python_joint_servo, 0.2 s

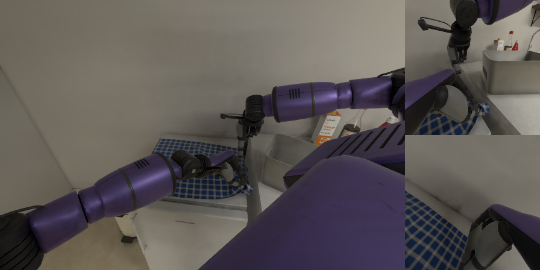R joints -45 98 28 115 47 -69 95, 641 -757 91, 0 0 -100, 64 -77 0, 120, tips 27 -19 216, 27 178 219, 11 76 131, -17 70 115, -37 68 105. L joints 71 -19 -96 67 -102 29 -141, 451 -552 69, -46 -40 -80, -56 83 -9, 0, tips 27 -69 216, 29 -95 218, 12 -79 110, -18 -75 98, -39 -73 89. Torso joints 524. Head -38 34. Camera 112 -55 729, 65 -51 -57, -61 -79 1
right.servo_j([-0.782, 1.709, 0.493, 2.006, 0.825, -1.200, 1.651])
right.gripper.move(0.120)
right.move_thumb(0.027, -0.019, 0.216)
right.move_index(0.027, 0.178, 0.219)
right.move_middle(0.011, 0.076, 0.131)
right.move_ring(-0.017, 0.070, 0.115)
right.move_little(-0.037, 0.068, 0.105)
left.servo_j([1.240, -0.333, -1.671, 1.170, -1.788, 0.513, -2.457])
left.gripper.move(0.000)
left.move_thumb(0.027, -0.069, 0.216)
left.move_index(0.029, -0.095, 0.218)
left.move_middle(0.012, -0.079, 0.110)
left.move_ring(-0.018, -0.075, 0.098)
left.move_little(-0.039, -0.073, 0.089)
torso.move(0.524)
head.move(-0.661, 0.593)

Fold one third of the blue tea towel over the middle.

right.servo_j([-0.792, 1.713, 0.489, 2.005, 0.818, -1.191, 1.663])
right.gripper.move(0.110)
right.move_thumb(0.027, -0.009, 0.219)
right.move_index(0.027, 0.172, 0.220)
right.move_middle(0.011, 0.076, 0.129)
right.move_ring(-0.017, 0.071, 0.114)
right.move_little(-0.037, 0.069, 0.103)
left.servo_j([1.240, -0.334, -1.671, 1.169, -1.788, 0.513, -2.458])
left.move_thumb(0.029, -0.096, 0.206)
left.move_index(0.033, -0.070, 0.208)
left.move_ring(-0.018, -0.076, 0.097)
left.move_little(-0.038, -0.073, 0.089)
head.move(-0.661, 0.590)
